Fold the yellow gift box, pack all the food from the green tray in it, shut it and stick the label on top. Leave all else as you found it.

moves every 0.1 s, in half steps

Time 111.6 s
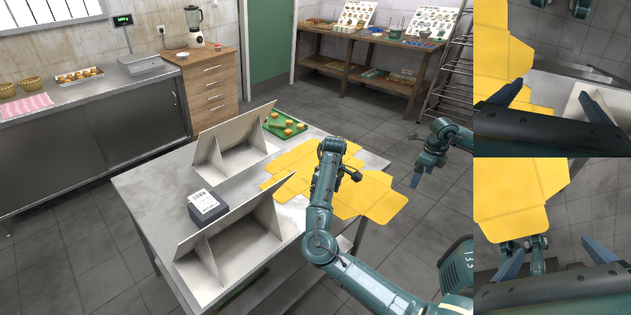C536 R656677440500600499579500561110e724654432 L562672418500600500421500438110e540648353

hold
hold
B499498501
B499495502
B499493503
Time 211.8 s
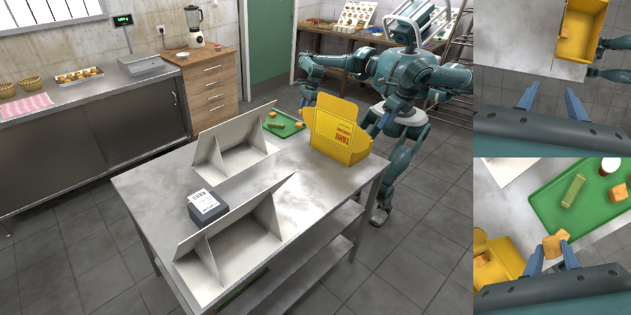C536 R579673577478597491464500593033e591629659 L628635474483597518581503558050e705603488

R559478390500460500500e489476404
R551490383500474500500
R545498380500482500500
R541504381500486500500
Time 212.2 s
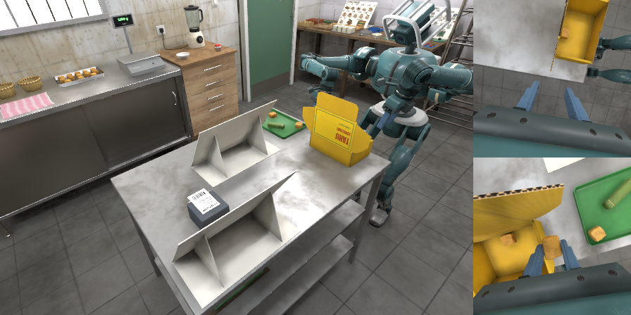C536 R590671552480597488447500585033e589625636 L628635474483597518581503558050e705603488

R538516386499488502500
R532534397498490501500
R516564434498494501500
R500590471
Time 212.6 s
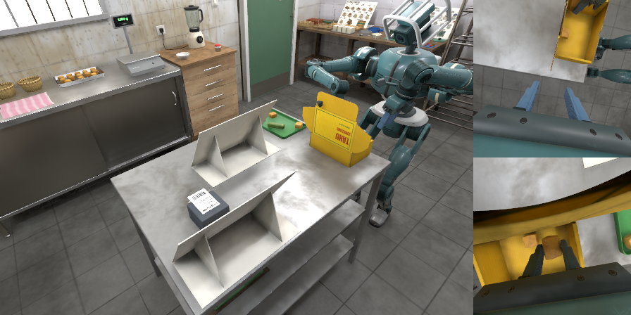C536 R596681534480597486442499581033e593628617 L628635474483597518581503558050e705603488

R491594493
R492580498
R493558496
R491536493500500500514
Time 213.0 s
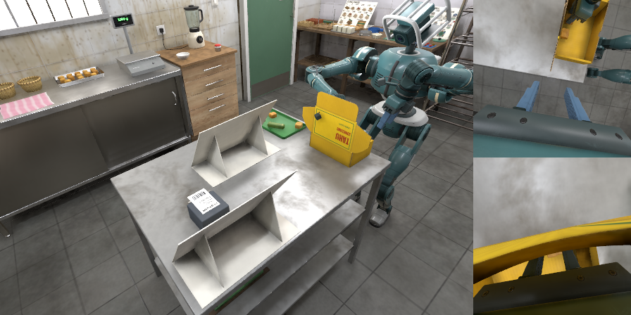C536 R594694533480597486442500581033e594636615 L628635474483597518581503558050e705603488

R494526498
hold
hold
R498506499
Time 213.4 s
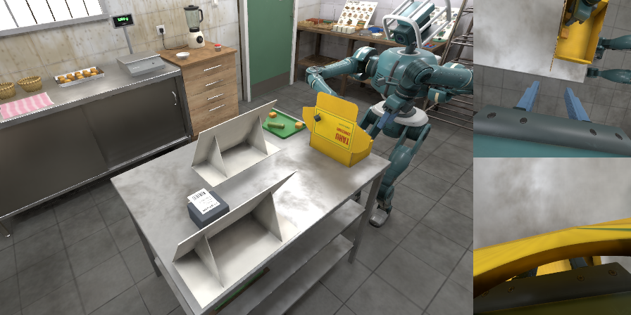C536 R594696533480597487442499581047e594637615 L628635474483597518581503558050e705603488

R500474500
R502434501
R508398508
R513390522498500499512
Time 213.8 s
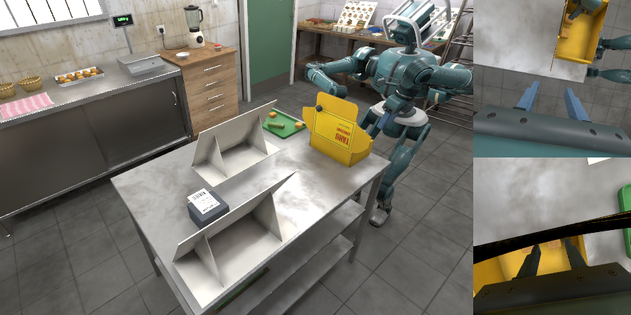C536 R595681534480597486442500581047e594631616 L628635474483597518581503558050e705603488

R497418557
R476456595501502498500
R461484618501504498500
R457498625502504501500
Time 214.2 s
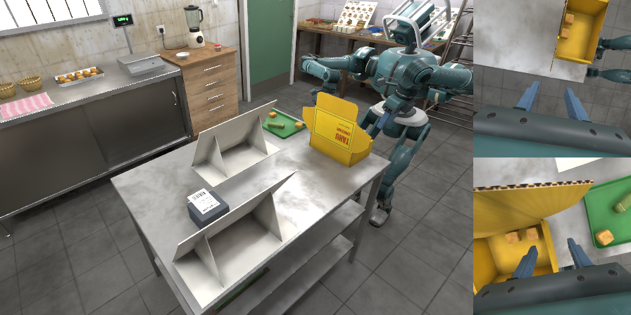C536 R590672554480597485443501582059e590626633 L628635474483597518581503558050e705603488

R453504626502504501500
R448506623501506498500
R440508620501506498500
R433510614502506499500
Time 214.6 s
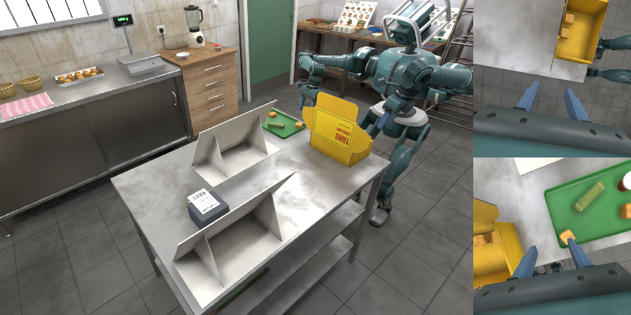C536 R578673580480597486446501584059e591629660 L628635474483597518581503558050e705603488

R424512610502506501500
R418512604502506501500e531504583
R414514601502506501500
R415514599500506500500
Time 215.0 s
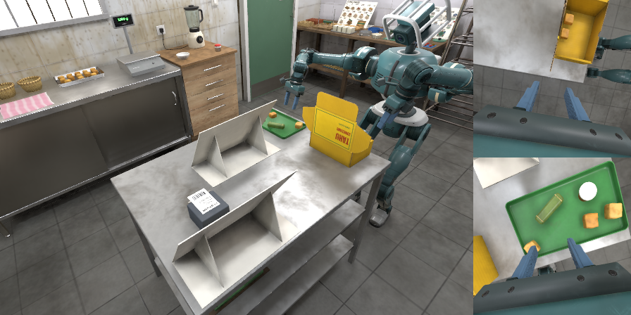C536 R560675602479597488450500586059e597630677 L628635474483597518581503558050e705603488

R415516599500506500500
R418518596502506501500
R436538574
R461556545
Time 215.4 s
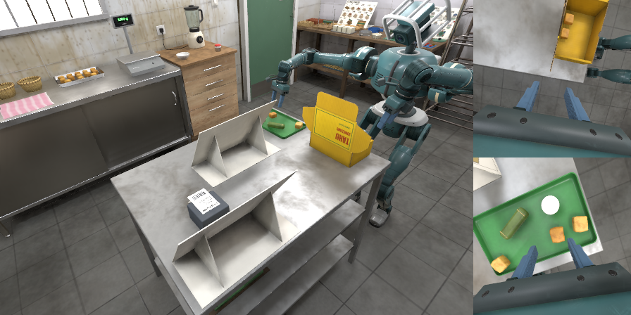C536 R544682619479597488452500588059e601633685 L628635474483597518581503558050e705603488

R482542520499502502500
R494514507
R500502500
hold
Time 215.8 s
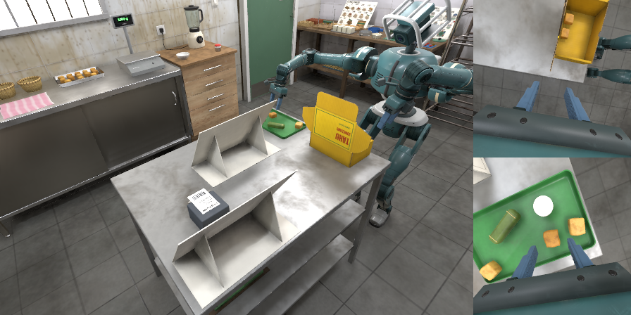C536 R543686621478597488453500588059e602634686 L628635474483597518581503558050e705603488

hold
hold
R496518493
R489538489
R490548491
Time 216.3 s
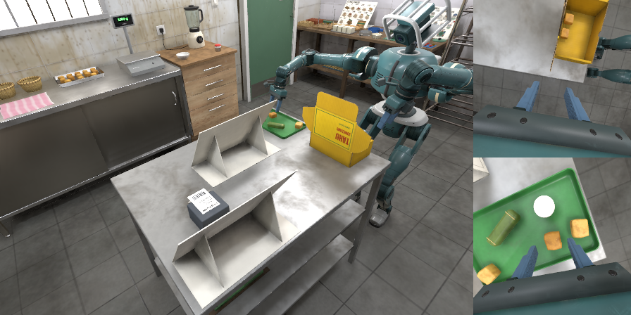C536 R542690619478597488453500588059e601635685 L628635474483597518581503558050e705603488

R495546496500502500500
R499536498
R500524500500500500473
R499512502
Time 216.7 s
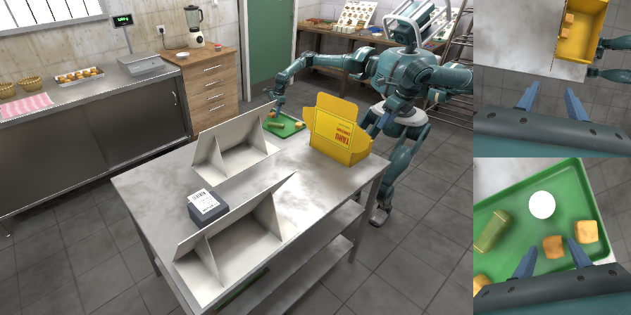C536 R541698619479597488454500589057e601636684 L628635474483597518581503558050e705603488

R499504504
hold
R499500502
hold
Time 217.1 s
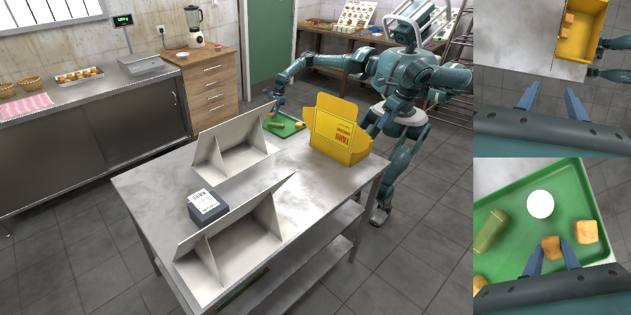C536 R541698619479597488454500589034e601637684 L628635474483597518581503558050e705603488

hold
hold
hold
R500466500
R505432495
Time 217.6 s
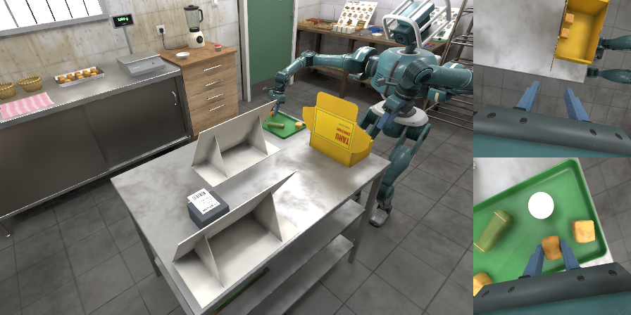C536 R541693619478597488454500589033e601636684 L628635474484597518581503558050e705603488

R524422473500498500500
R547434451500496500500e493480488 Le500502500
R566450427500494500500e487480478
R580462414500494500500
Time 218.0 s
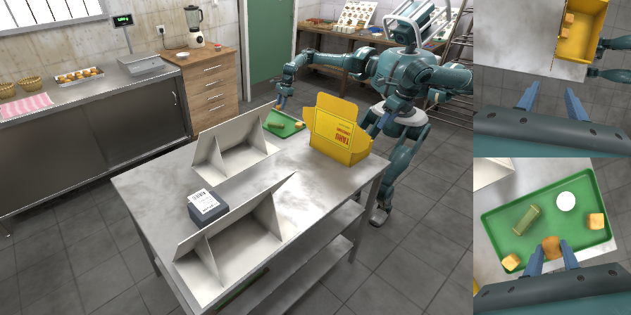C536 R552680608479597488451500587033e600632682 L628635474483597518581503558050e705603488

R585470409500494500500
R587470408501492498500
R586472407501492498500
R584474405500494500500
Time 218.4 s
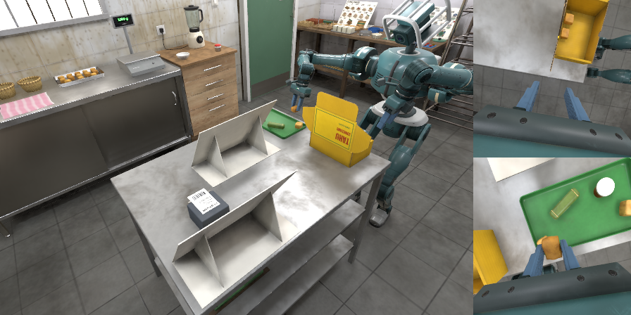C536 R571674588479597487446500584033e594630671 L628635474483597518581503558050e705603488

R583478402500494500500e475480418
R581482400
R577488399500496500500
R574494396498496499500
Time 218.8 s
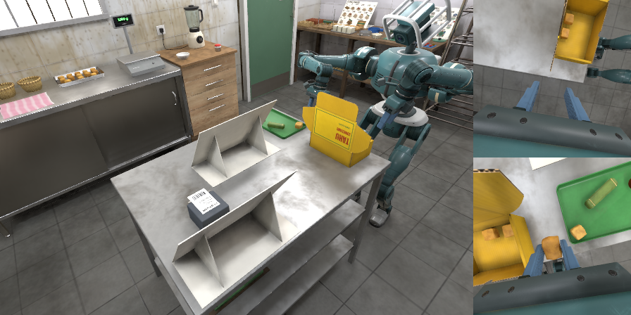C536 R588671567479597487444499583033e589627651 L628635474483597518581503558050e705603488

R573498393
R571502391
R571504391500498500500
R570504395500496500500
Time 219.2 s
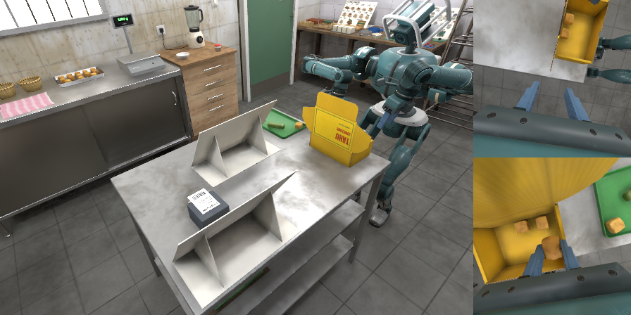C536 R604671544480597487443499582033e591625626 L628635474483597518581503558050e705603488

R565514398e536492392
R559530406498498499500e539502403
R534562437e524528442
R508588471
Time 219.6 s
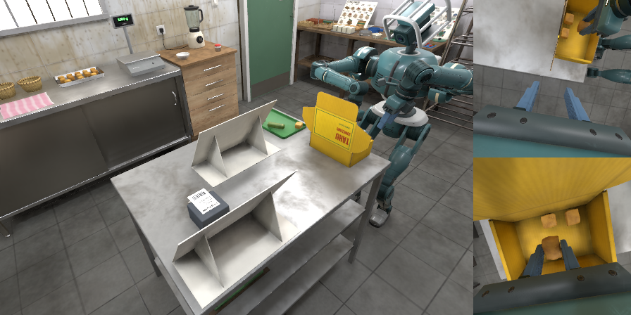C536 R614681527480597486442499581033e598627606 L628635474483597518581503558050e705603488

R494594492
R492584498
R493560496
R491536495500500500514
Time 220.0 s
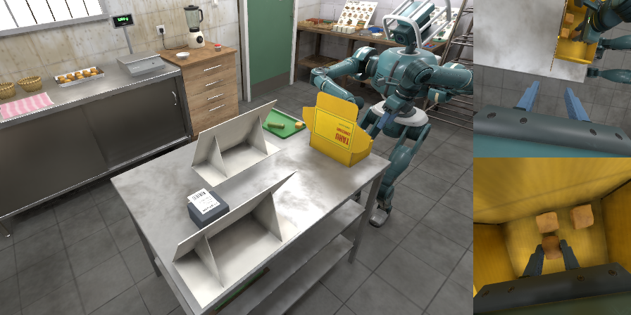C536 R613696526480597486442500581033e598636605 L628635474483597518581503558050e705603488

R493516496
R498506499
hold
R500494500
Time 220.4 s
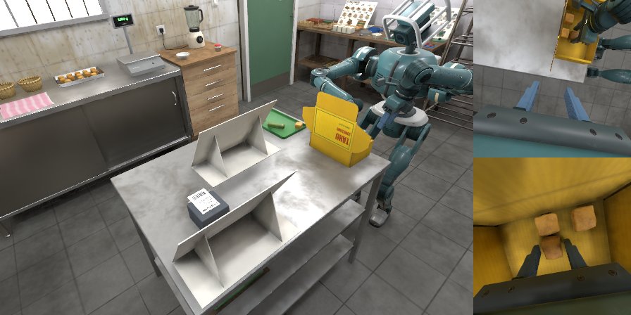C536 R612697526480597486442500581047e599637605 L628635474483597518581503558050e705603488

R502464501
R503430503
R508404508
R510396517500502500503
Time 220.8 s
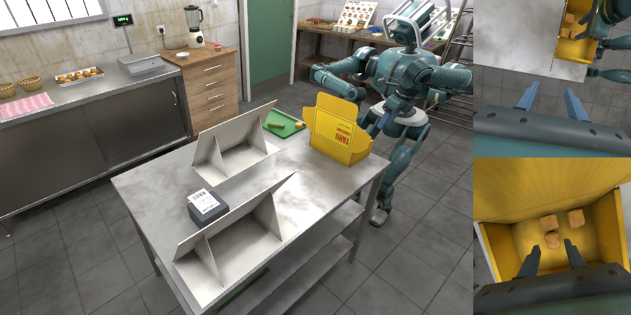C536 R613681527480597486442500581048e598630606 L628635474483597518581503558050e705603488

R489418549500508500500
R459452582501516498500
R439480601501520496500
R431494608501522496500
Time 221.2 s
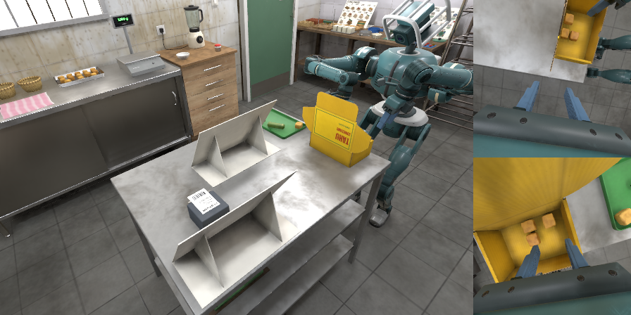C536 R604672544480597488451501587050e593624620 L628635474483597518581503558050e705603488

R429502609501524498500
R427504608502524499500
R425504608502526499500
R420504603502530499500
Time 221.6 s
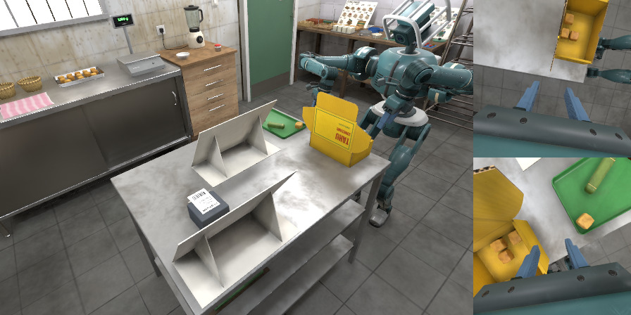C536 R588672567479597492469501595050e589626643 L628635474483597518581503558050e705603488

R409506591501538498500
R398510576500544500500
R388514561502552501500
R382516546501558502500
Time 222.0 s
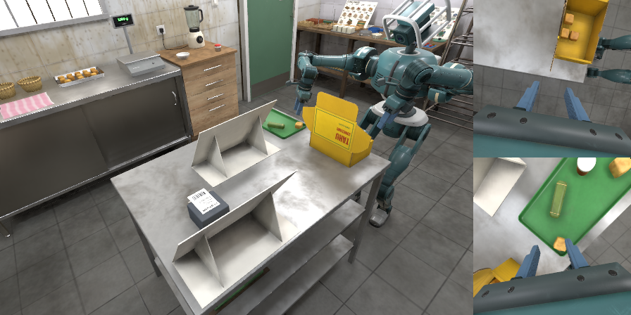C536 R565675582478598500503500600050e590628656 L628635474483597518581503558050e705603488

R378518537501562502500
R383524532501560504500
R411542523501546504500
R444558514501528502500
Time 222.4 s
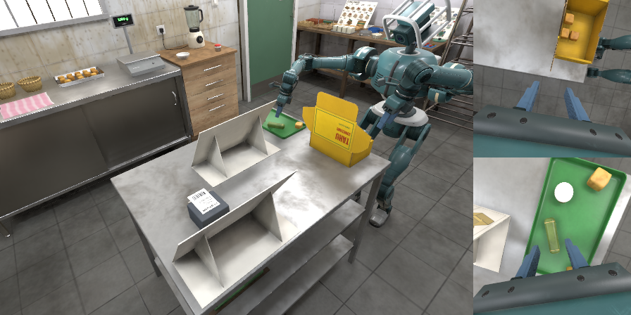C536 R544682588479597510540500591050e589631652 L628635474483597518581503558050e705603488

R476542504499514502500
R494516500499504502500
R501500498
hold
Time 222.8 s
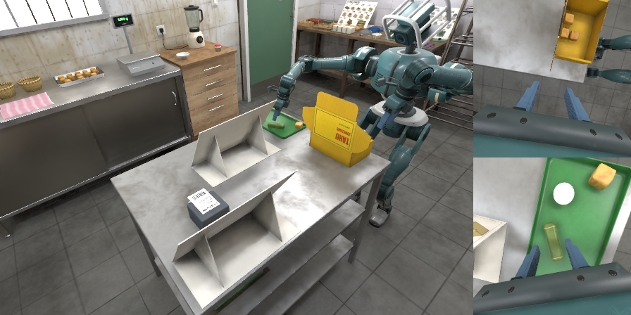C536 R542686589478597511544500590050e589633650 L628635474483597518581503558050e705603488

R501504498
R501530498500502500500
R499556498500506500500e500516494
R499560498e501516496
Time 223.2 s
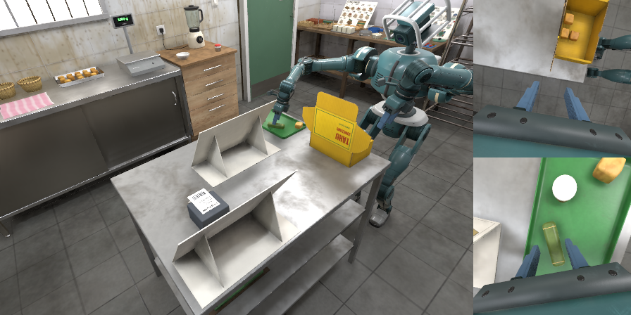C536 R542693588479597511546500589050e589635649 L628635474483597518581503558050e705603488

R500546500
R500526500
R500508500
R500500500
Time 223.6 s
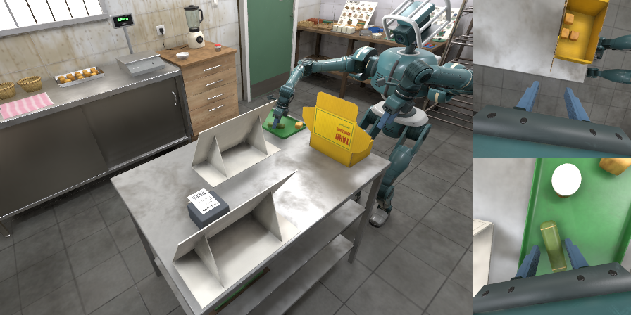C536 R542698588479597511546500589050e589637649 L628635474483597518581503558050e705603488

R499500502500500500476
hold
R500500500
hold
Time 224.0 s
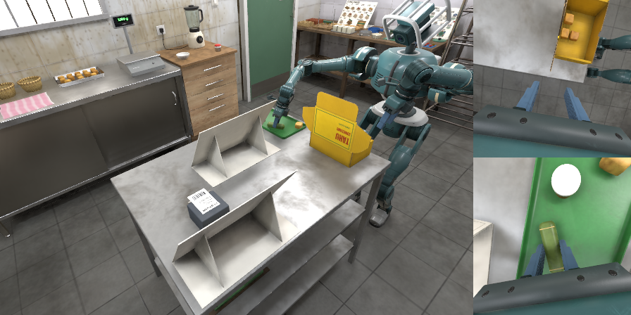C536 R542698588479597511546500589029e589637649 L628635474483597518581503558050e705603488

hold
hold
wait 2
R500466500
R505432497500496500500
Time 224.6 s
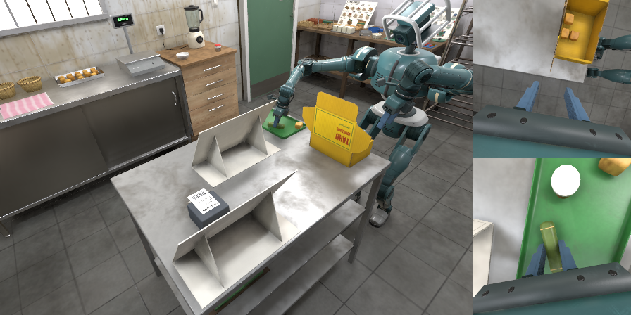C536 R542696588479597511546500589026e589636649 L628635474484597518581503558050e705603488

R529418491500482500500
R558428485500462500500
R585442476500444500500
R606454469501432498500
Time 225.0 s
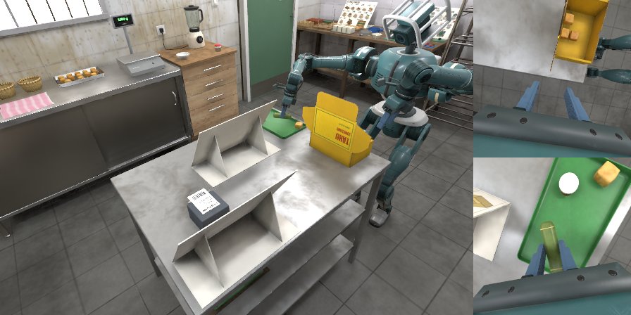C536 R553680585476597505522500598026e590630655 L628635474483597518581503558050e705603488

R616460463501428496500
R615464457501430498500
R609470443501440498500
R603478427501450498500e494484446
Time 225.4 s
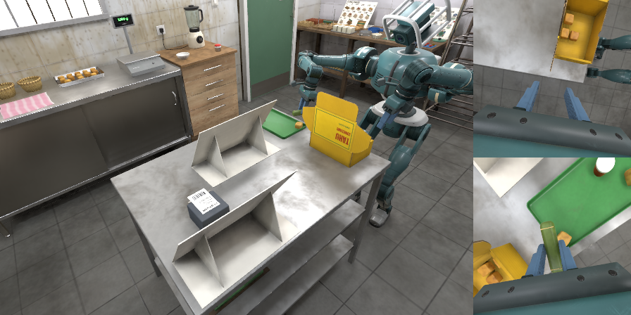C536 R577672576478597493473500596026e590628655 L628635474483597518581503558050e705603488

R593488411501464498500e494482424
R583494402500476500500
R574498396500484500500
R570500395498488499500
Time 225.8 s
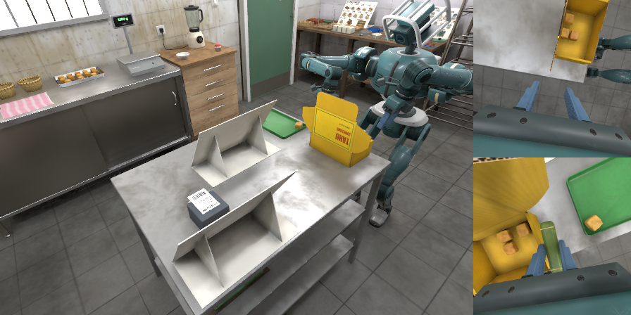C536 R596671556479597489454500589026e590625636 L628635474483597518581503558050e705603488

R570502395498490499500
R570502395499490502500
R570502395499490502500
R568502394498490501500
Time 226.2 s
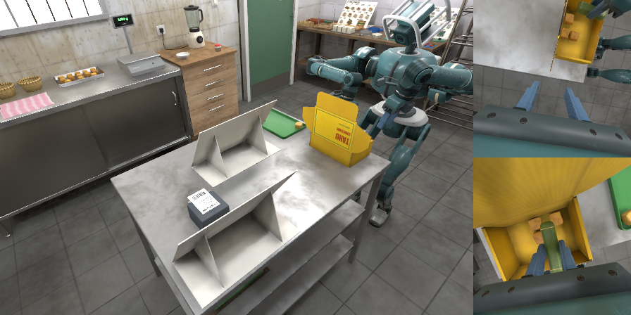C536 R611671534480597488447499585026e596624611 L628635474483597518581503558050e705603488

R565512398498490501500
R555528405498490501500
R528558435
R503584468500498500500
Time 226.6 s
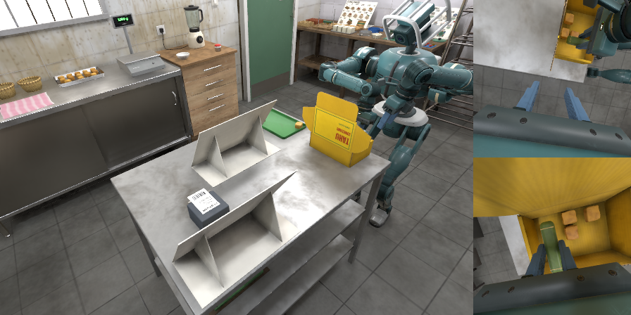C536 R623678515480597486442500581026e607626594 L628635474483597518581503558050e705603488

R491592487
R491582493
R494560498
R498542501498500499512
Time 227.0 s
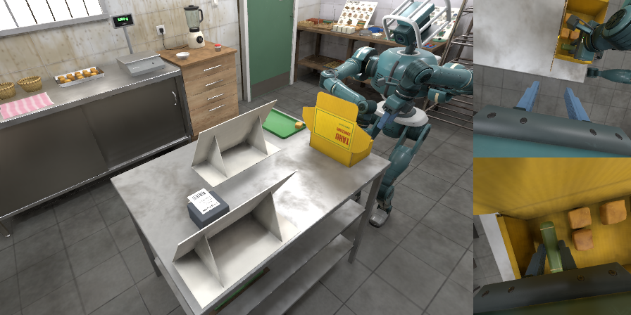C536 R621695513480597486442500581026e608635592 L628635474483597518581503558050e705603488

R498520501
hold
R500500500
R500494500
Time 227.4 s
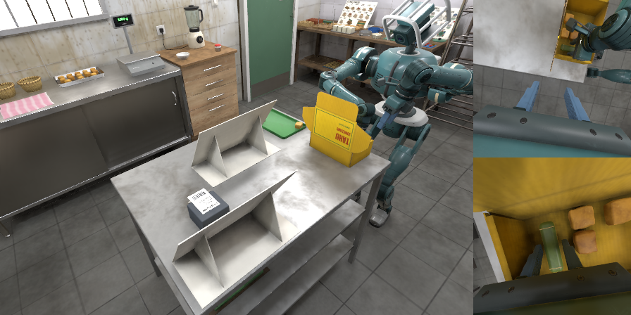C536 R621697513481597486442500581038e607637592 L628635474483597518581503558050e705603488

R502464501
R503426503
R510398509
R511392522500502500523
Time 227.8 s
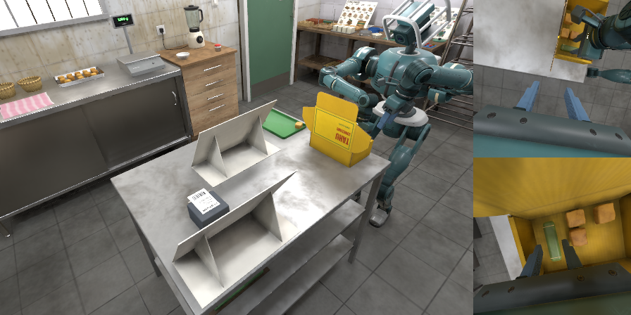C536 R622684514481597485442501581038e607629593 L628635474483597518581503558050e705603488

R485420554501512498500
R451458586501522498500
R431486608501526496500
R428498613501528496500
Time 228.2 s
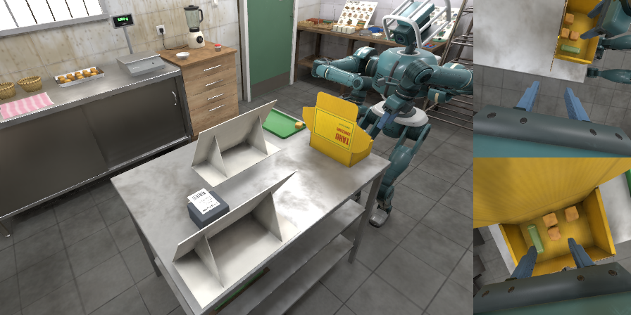C536 R614672530480597488453501588061e598624607 L628635474483597518581503558050e705603488

R425502614501530496500
R425502614504530495500
R425504614504530495500
R426504612501530496500
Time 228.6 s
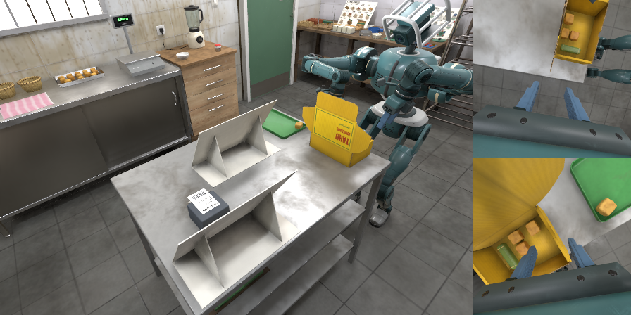C536 R598672554481598493473502596061e590625631 L628635474483597518581503558050e705603488

R423504614501530496500
R424502612503534497500
R420504609502538499500
R416506603502544501500
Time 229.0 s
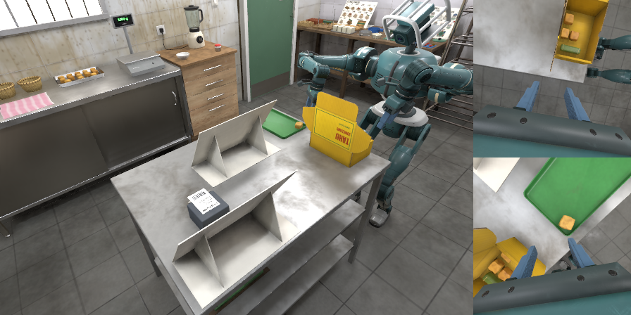C536 R581672577482598498497501600061e590627654 L628635474483597518581503558050e705603488

R410510602502548501500
R407510599504552501500e514502556
R405512596503556503500e514500547
R408510595503556505500
